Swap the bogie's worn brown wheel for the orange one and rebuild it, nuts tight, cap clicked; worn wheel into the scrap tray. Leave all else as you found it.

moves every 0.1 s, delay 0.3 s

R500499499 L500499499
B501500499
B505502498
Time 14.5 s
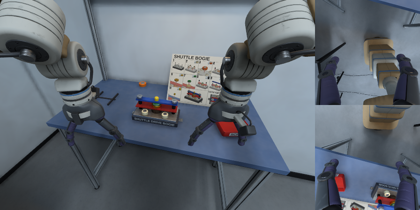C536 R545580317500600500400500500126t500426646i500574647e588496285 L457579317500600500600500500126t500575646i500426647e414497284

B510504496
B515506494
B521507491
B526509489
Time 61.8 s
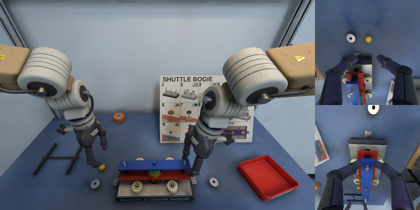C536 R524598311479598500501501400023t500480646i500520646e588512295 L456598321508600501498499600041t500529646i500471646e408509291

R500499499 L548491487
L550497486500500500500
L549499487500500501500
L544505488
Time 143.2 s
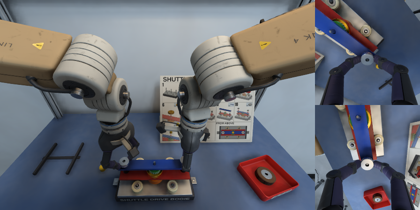C536 R522593311500600500524500597022t500479645i500519646e568497288 L476593310500600500424500435023t500520645i500480646e428505293

R501500499500558500500 L500499498500557500500
R501500499500558500500 L500499499500557500500e505492495
R500500499500557500500 L501499499500556500500
R500500499500557500500 L501499498500556500500
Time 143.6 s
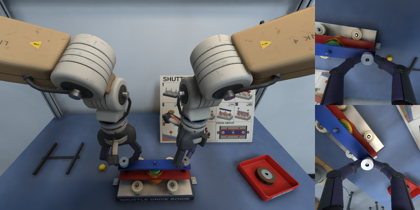C536 R522593311500600500575500566022t500479645i500519646e569499290 L476593310500600500400500491023t500520645i500480646e429502291

R500500499500556500500 L501499498500556500500
R500499499500556500500 L501499498500556500500e507492494
R500499499500558500500 L500499498500557500500
R500500499501558500500e500506504 L500499498500557500500
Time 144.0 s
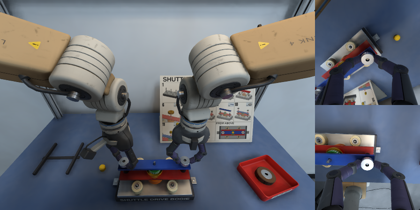C536 R522593311500600500600500491022t500480645i500519646e571503293 L476593310500600500425500566023t500520646i500481646e430499289

R500500499501558500500e499500500 L501499498500557500500
R500499499500557500500 L501499498500557500500
R500499499500557500500e499501500 L500499498500557500500
R500500500500557500500e499500500 L500499498500556500500
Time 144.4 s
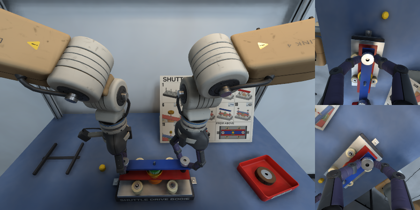C536 R522594311500600500562500422022t500480645i500519646e572507295 L476594310500600500495500600023t500520646i500481646e432496287

R500499500500557500500 L501498498500557500500
R500499500500558500500e499500500 L500499499500558500500
R500500500501556500500 L500499499500556500500e504498498
R500499499501555500500e499500500 L500498498501555500500e500501502
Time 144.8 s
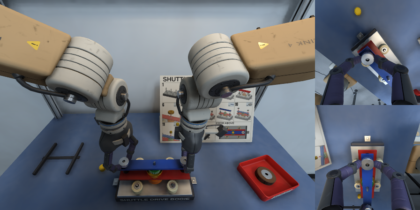C536 R522593311500600500487500401022t500480645i500519646e571506294 L476593310500600500568500573023t500520646i500481646e434493284

R500499500500556500500e500500500 L500499498500556500500
R501499500500557501500e500501500 L501499498500556500500e502501500
R501499500500558500500e500500500 L501498498500557500500e500502502
R501499500500557500500 L500498499500556500500
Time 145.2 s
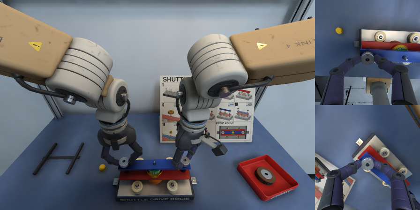C536 R522594311500600500419501441022t500480645i500519646e571506295 L476593310500600500600500500023t500520646i500481646e435492283

R501499500501557500500e499501501 L500499499500557500500e500502503
R501499499501557500500e499499499 L500499499500557500500
R501499500500553500500t500512496i500482494 L500498499500553500500t500488496i500518494
R501498500500535500500t500504499i500494498 L500497499500535500500t500496499i500506499
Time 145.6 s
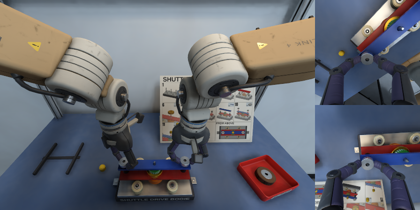C536 R522594311500600500402500518022t500480645i500519646e572507295 L476594310500600500569500428023t500520646i500480646e436492283

R501497500500511500500t500499500i500501500 L501497499500510500500t500501500i500499500
R501497499500480500500t500497500i500503500 L500497499500480500500t500503500i500497500
R501497499500457500500t500496500i500505500e498491495 L500498499501457500500t500504499i500496499
R500498499500446500500 L500499498501446500500t500503500
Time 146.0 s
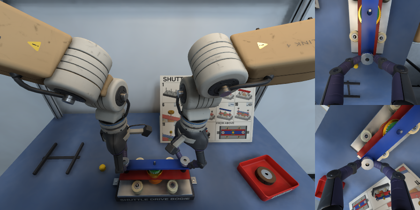C536 R522593311500600500435500576023t500479646i500519647e572507295 L476593310500600500507500400024t500520646i500479647e437491282

R500498499501444500500t500499500 L500499498500444500500t500502500
R500499498500443500500t500499500i500502500 L500499499500443500500t500502500i500499500
R500499498500443500500e496491494 L500498499500443500500
R500499499500443500500t500499500 L500499499500443500500t500501500i500499500
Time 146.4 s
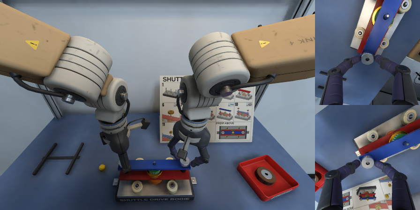C536 R522593311500600500407500538032t500475646i500524647e571504293 L476593310500600501553500415031t500524645i500476646e434492283

R500498499500444500500t500499500 L500499498500444500500i500499501
R500499499500443500500 L500499499500443500500
R500499499501442500500e494491493 L500499499500442500500e498507506
R500499498501444500500 L500499499500444500500
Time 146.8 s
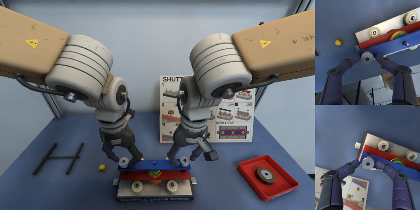C536 R522593311500600500409500459035t500474646i500526647e570501291 L476593310500600500598500480034t500526646i500475646e432495286

R500498498500444500500 L501499498500445500500
R500498499500443500500 L500499498500443500500
R500499499500444500500 L500499499500444500500
R500499499501443500500e492492492 L500499499500443500500
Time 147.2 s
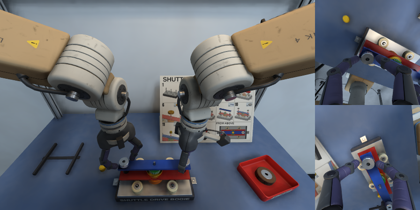C536 R522593311500600501467500406035t500474646i500526647e568497288 L476593310500600500582500557035t500526646i500474647e430499289

R501499499501444500500 L500499499500444501500
R501498499500444500500 L500499499500443501500e501506504
R500499498500444500500 L500499499500444500500
R500498499500444500500e496499498 L501499499501444500500
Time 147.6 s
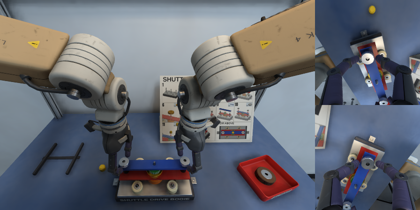C536 R522593311500600500546500411035t500474646i500526647e566494286 L476593310500600500515500599035t500526646i500474647e428503291

R500499499500443500500 L500499498500443500500e499507504
R500499499500443500500e500502502 L500499498500443500500e501500500
R500499499501444500500 L500498499500444500500
R500499499500443500500e501502502 L500498499500443500500e501500500
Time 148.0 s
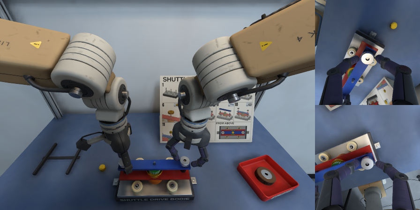C536 R522593311500600500596500471035t500474646i500526647e564492283 L476593310500600500439500580035t500526646i500474647e428505293

R500498499500444500500 L500499499500444500500e500499500
R500498499500444500500e501502503 L500499499500444500500
R501499498500445500500t500505500i500495500 L500499498500445500500t500496501i500506500e500500500
R501501499500457500500 L500500498501457500500
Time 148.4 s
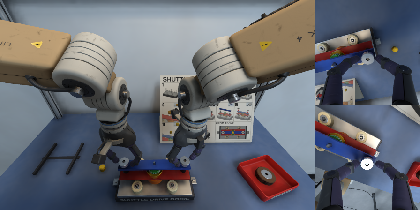C536 R522593311500600500587500550035t500474646i500526647e563491283 L476593310500600500401500510035t500526646i500474647e428506293

R500501499500472500500t500505500i500495500 L500501499501472500500t500495500i500506500
R500500499500486500500t500499500i500495500 L500500499500486499500t500494500i500506500
Rt500499500i500498500 Lt500497500i500501500
Rt500507498i500491497 Lt500493498i500510497
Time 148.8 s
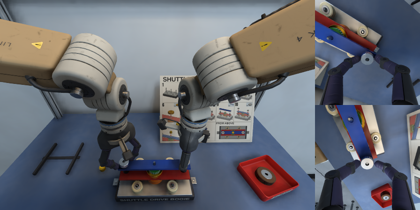C536 R522593311500600500531500595029t500477646i500523647e563491282 L476593310499600500419500441029t500523646i500478647e428505293

Rt500514496i500483493 Lt500488495i500519492
R500499498500502500500t500518493i500476489 L501500499500501500500t500483492i500526488
R500499499500509500500 L501499499500509500500i500525489e503496498
R500498499501519500500i500476490 L500499499500520500500t500483493i500525489
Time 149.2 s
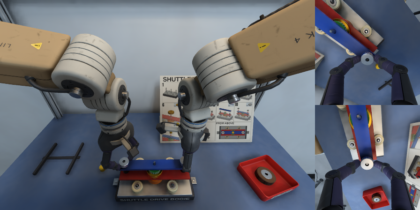C536 R522593311500600500519500598027t500477646i500520647e563491282 L476593310500600500427500432026t500521647i500479647e427506294

R500498499501535500500t500516494 L500498498501535500500i500524490
R500498499500549500500 L500498499500548501500
R500498499500556500500 L500498499500555501500
R501498499500556500500 L500498499500556500500e504491494
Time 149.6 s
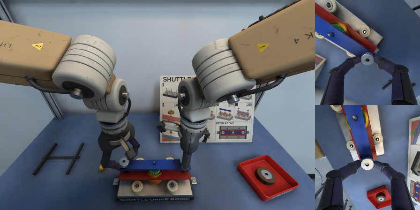C536 R522594311500600500531500595023t500479645i500519646e563491283 L476594310500600500419500442023t500520646i500481646e428505293

R500498499501556500500 L500498499500557500500
R500498499501557500500 L501498499500558500500
R500498499500557500500 L501498499500557500500
R500498499500556500500e503507506 L501498499500555500500e505492494
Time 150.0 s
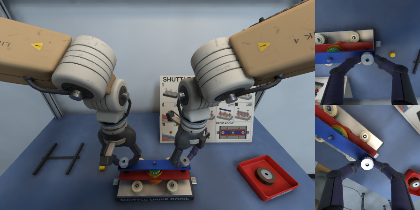C536 R522594311500600500587500549023t500479646i500519646e566494286 L476594310500600500401500510023t500520646i500480646e429502291

R500498499500556500500 L501498498500556500500
R501498499500556500500 L501498498500556500500
R501498500500557500500 L501498498500557500500
R501498500501556500500 L501498498500556500500e506491493
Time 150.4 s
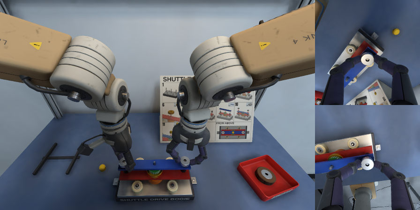C536 R522594311500600500595500470023t500480646i500519646e568498289 L476594310500600500440500580023t500520646i500481646e430499289

R501498499501557500500 L501498498500557500500
R501498499500557500500e502507505 L501498498500557500500
R501498499500556500500 L501498498500557500500
R501498499500557500500 L500498498500558500500
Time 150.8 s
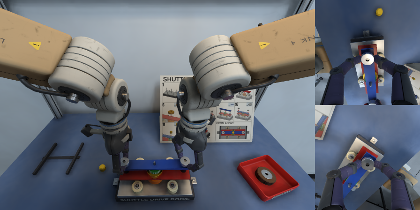C536 R522593311500600500546500411023t500480645i500520646e570502291 L476594310500600500515500599023t500520646i500481646e432496286

R501498499500557500500 L500498498500557500500
R501498499500557500500e501508504 L501498498500557500500e503498498
R501498499500557500500e499500500 L501498498500557500500
R501498499500556500500 L500498498500556500500e500502502
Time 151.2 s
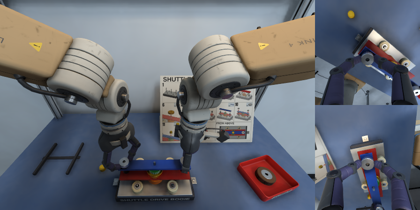C536 R522594311500600500468500405023t500480645i500520646e572505294 L476594310500600500582500557023t500520646i500481646e435493284

R501498499500556500500e498499499 L500498498500556500500
R501498499500557500500e498499499 L500498499500556500500e499502502
R501498499500556500500 L500498498500556500500
R500498499500556500500e499500500 L500498499500556500500
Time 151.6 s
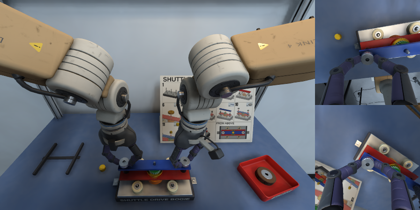C536 R522594311500600500409500459023t500480645i500520646e572507295 L476594310500600500598500480023t500520646i500480646e436492283

R501498499500557500500 L501498499500557500500
R501498499500552500500t500512496i500481493e499502501 L500498498500552500500t500487496i500519493
R500497499500534500500t500504499i500493498 L500497498500534500500t500496499i500507498
R500496499500510500500t500499500i500501500 L500496499500510500500t500501500i500499500
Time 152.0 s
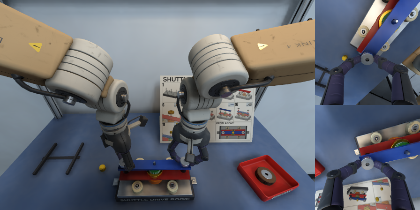C536 R522594311500600500407500538023t500480646i500520646e572507294 L476594310500600500553500415023t500520646i500480646e436491282

R501497499500480500500t500497500i500503500 L500497499500480500500t500503500i500497500
R501498499500457500500t500496500i500505500 L500498499500457500500t500505500i500496500
R500499498500445500500 L500499499500446500500
R499499498501443500500t500498500e496491495 L500499499500444500500
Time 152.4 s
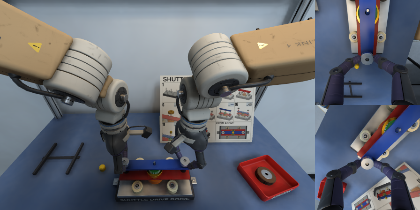C536 R522593311500600500436500576026t500478646i500520647e572507295 L476593310500600500508500400025t500521646i500479647e438489280

R499498499501443500500 L500499499500443500500i500498500
R500498499500443500500t500499500i500501500 L500499498501442500500t500501500
R500499498500444499500 L500499499501444500500
R500499499500444500500e495491493 L500499499500444500500
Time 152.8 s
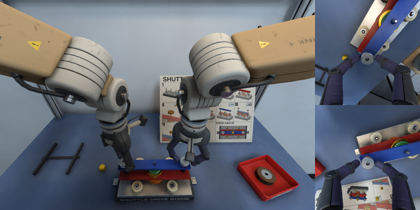C536 R522593311500600500402500518034t500475646i500525647e571504293 L476593310500600500568500427033t500525646i500475647e435492283

R500499499500444500500 L500498499500444500500
R501498498500443500500 L500499498500443500500e498507506
R500498498500444500500 L500499498500444500500
R500499499500444500500 L500499499500444500500
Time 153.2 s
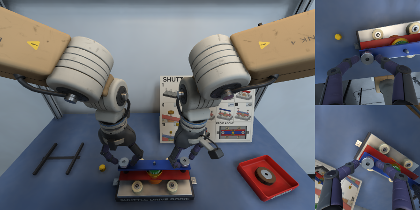C536 R522593311500600500419500442035t500474646i500526647e570501291 L476593310500600500600500500036t500526646i500474647e432495286

R500499499500443500500 L500499499500443500500
R500498499501444500500e494492492 L500499499500444500500
R500499499501444500500 L501498499500444500500
R500499499500444500500 L501498499500444500500e500506504
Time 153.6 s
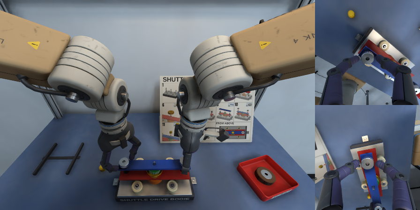C536 R522593311500600500487500401035t500474646i500526647e568497288 L476593310500600500568500573036t500526646i500474647e430499289

R501498499500444500500 L500499498500444500500
R501498499500443500500 L500499498500443500500
R500499498500443500500 L500499498500443500500
R500499499500444500500e496498498 L500499499500444500500
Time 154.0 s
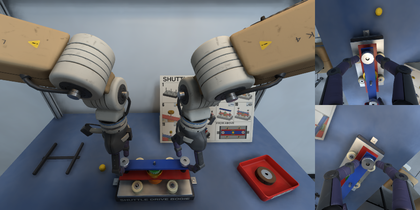C536 R522593311500600500562500422035t500474646i500526647e566494285 L476593310500600500496500600036t500526646i500474647e429502291

R500499499500443500500e500502502 L500499499500443500500
R500499499500444500500 L501499499500444500500e501502501
R500499499500443500500e501502502 L501499499500443500500e502499499
R501498498500444500500 L500499498500444500500
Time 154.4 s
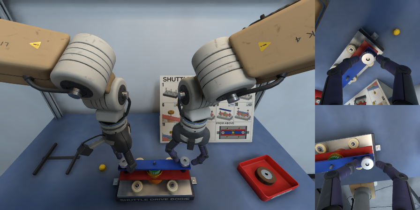C536 R523593311500600500600500492035t500474646i500526647e564492283 L476593310500600500424500565036t500526646i500474647e427505293

R500498499500444500500e501502502 L500499499500444500500e501500500
R500499499500447500500t500505500i500494500 L500499499500447500500t500495500i500506500
R500500499500458500500 L500499499500458500500
R501501499500473500500t500505500 L500501499500472500500t500495500i500506500e500503502
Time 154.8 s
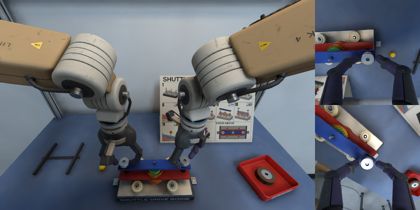C536 R522593311500600500574500567035t500474646i500526647e564492283 L476593310500600500401500489036t500526646i500474647e427506294

R501501499500486500500i500494500 L500501499500486500500t500495500i500506500
Rt500501500i500499500 Lt500496499i500506498
R500499499t500507498i500490497 Lt500491496i500515494
Rt500514495i500482493 L500499499500500500500t500485494i500524490
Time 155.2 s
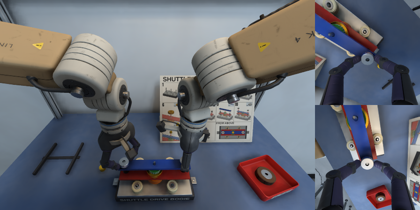C536 R522593311500600500523500597027t500478646i500521647e563491282 L476594310500600500424500434027t500522646i500478647e428507294

R500499499500501500500t500518493i500476489 L500499498500501500500t500484493i500524489
R500499499500509500500 L500498498501509500500t500484494i500524490
R500498499501519500500t500518493i500476490 L500498498501520500500
R500498499501535500500 L500498499500535500500
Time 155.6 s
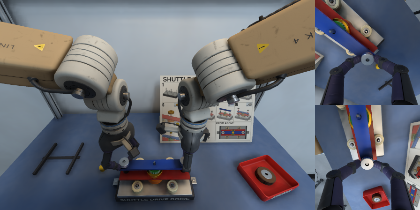C536 R522594311500600500519500598024t500478646i500519647e563491282 L476594310500600500427500432023t500520646i500480647e428506294

R500498499500548501500 L501498499500548500500
R500498499500555501500 L501498499500554500500e504492495
R500498499500556500500 L500498499500556500500
R500498499500557500500 L500498498500557500500
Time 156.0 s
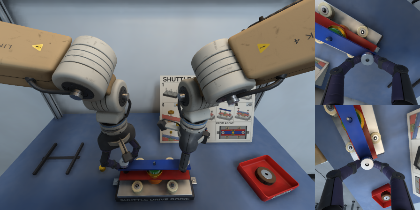C536 R522594311500600500545499589023t500479646i500519646e564492283 L476594310500600500411500454023t500520645i500480646e428506293

R500498500500557500500 L501498499500557500500
R500498500500555500500 L501498499500556501500e506491495
R500498499501556500500 L501498499500557500500
R501498499501557500500e502507506 L501498499500557500500
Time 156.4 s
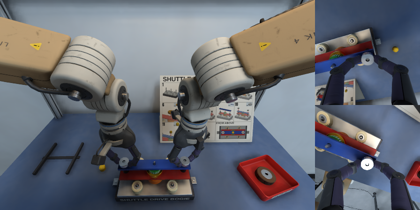C536 R522594311500600500595500530023t500479646i500519646e567496287 L476594310500600500405500531023t500520646i500481646e428502291

R501498500500556500500 L501498499500556500500
R501498500500557500500 L501498498500557500500e507491493
R501498500500557500500 L501498498500556500500
R501498499500557500500 L501498498500557500500
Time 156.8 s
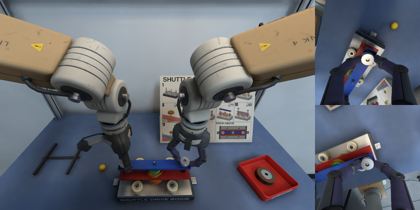C536 R522594311500600501588500453023t500480646i500519647e569499290 L476594310500600500456500590023t500520646i500481646e430499289

R501498499500557500500 L501498498500557500500
R501498499500556500500e501507504 L501498498500556500500
R501498499500556500500 L501498498500556500500
R501498499500557500500 L501498498500557500500e508492492
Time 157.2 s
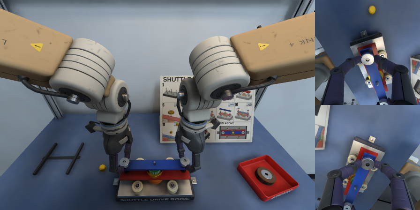C536 R523594311500600500526500403023t500480646i500520647e571503293 L476594310500600500535500594023t500520646i500481646e433496287

R501498499500556500500e500503502 L501498498500556500500
R501498499501556500500e498500500 L501498498500556500500e503498498
R501498499500555500500 L501498498500555500500
R501498499500557500500e499500500 L501498498500557500500e499502502
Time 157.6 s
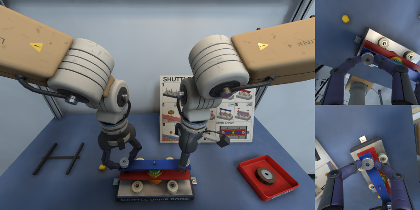C536 R523594311500600500449500414023t500480646i500520647e572506294 L476594310500600500592500540023t500520646i500481646e435493284

R501498499500558500500 L501498498500558500500
R501498499500556500500e499501501 L500498498500556500500e498502503
R501498499500557500500e499498499 L500498498500557500500
R501498499500555500500t500515494i500474489 L500498498500555500500
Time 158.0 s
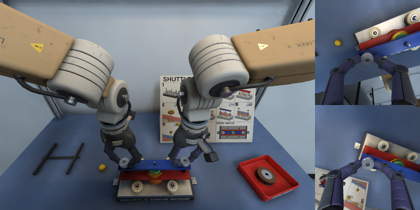C536 R522594311500600500402500479023t500480646i500520647e572507294 L476594310499600500592501460023t500520646i500480647e436492283

R501498499500553500500t500512496i500480492 L500497498500553500500t500488496i500519493
R501497500500534500500t500504499i500493498 L501497499500534500500t500496499i500507498
R501497500500510500500t500499500i500501500 L501497499500510500500t500501500i500499500
R500497499501480500500t500497500i500504500e498494497 L500497498500480500500t500503500i500497500
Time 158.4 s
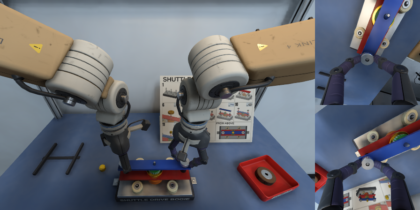C536 R522594311500600500417500555023t500480646i500520647e572507295 L476594310500600501535500406023t500520646i500480647e436491282

R500498499501457500500t500496499i500506500 L500497499500457500500t500505500i500495500
R500498498500446500500t500495499i500506499 L500498499500446500500t500506500i500495499
R500499498500443499500t500497500i500504500 L500499499500444500500t500503500
R500499499500444499500i500502500e495491494 L500499499500444500500t500501500i500499500
